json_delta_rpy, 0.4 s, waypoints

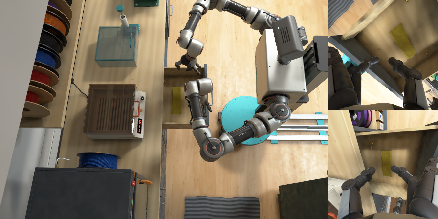R 545 -58 950, 26 2 -96, -96 -6 -27, 36, tips 0 -28 145, 23 101 130, 0 26 147, -23 99 133. L 465 138 903, 16 0 -99, 78 -62 13, 21, tips 0 21 144, 23 -101 131, 0 -18 146, -23 -103 129. Base. Camera 502 708 2313, 9 -34 -94, -99 -9 -7

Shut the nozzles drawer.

{"right": {"position": {"x": 0.6, "y": -72.7, "z": 56.8}, "rotation": {"roll": -0.2, "pitch": 0.2, "yaw": -0.1}, "thumb": {"thumb_x": 0.0, "thumb_y": -0.1, "thumb_z": -0.1}, "index": {"index_x": 0.0, "index_y": 1.6, "index_z": -1.7}, "middle": {"middle_x": 0.0, "middle_y": 0.1, "middle_z": 0.0}, "ring": {"ring_x": 0.0, "ring_y": 4.1, "ring_z": -4.0}}, "left": {"position": {"x": -98.7, "y": 6.3, "z": -9.3}, "rotation": {"roll": 2.6, "pitch": 4.4, "yaw": -27.8}, "grip": 0.21, "thumb": {"thumb_x": 0.0, "thumb_y": 1.4, "thumb_z": 0.8}, "index": {"index_x": 0.0, "index_y": -0.2, "index_z": -0.4}, "middle": {"middle_x": 0.0, "middle_y": -3.5, "middle_z": 1.0}, "ring": {"ring_x": 0.0, "ring_y": -0.6, "ring_z": -0.8}}, "base": {"forward": 0.1, "left": 0.0, "turn_left": 0.0}}
